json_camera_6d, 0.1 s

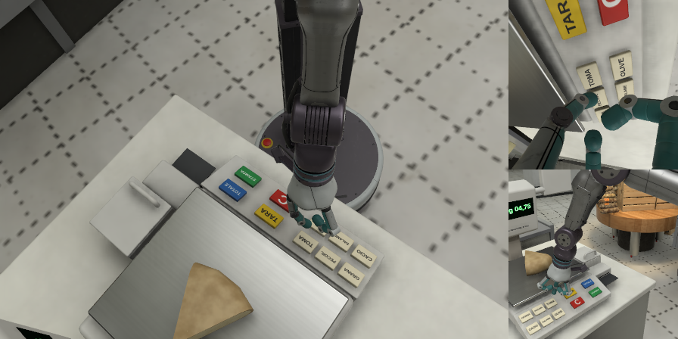R 94 89 681, 6 67 74, 99 -11 2, 9, tips 0 -2 125, 14 8 91, -14 8 91. Camera 1669, -11 -42 -90
{"arm": {"position": [0.094, 0.089, 0.681], "rotation": [-0.091, -0.738, 0.669, 0.994, -0.105, 0.019], "gripper": 0.009, "thumb": [0.000, -0.002, 0.125], "index": [0.014, 0.008, 0.091], "middle": [-0.014, 0.008, 0.091]}}

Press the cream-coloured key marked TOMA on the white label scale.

{"arm": {"position": [0.097, 0.049, 0.646], "rotation": [-0.092, -0.741, 0.665, 0.994, -0.105, 0.022], "gripper": 0.008, "thumb": [0.000, 0.000, 0.124], "index": [0.013, 0.008, 0.091], "middle": [-0.013, 0.008, 0.091]}}
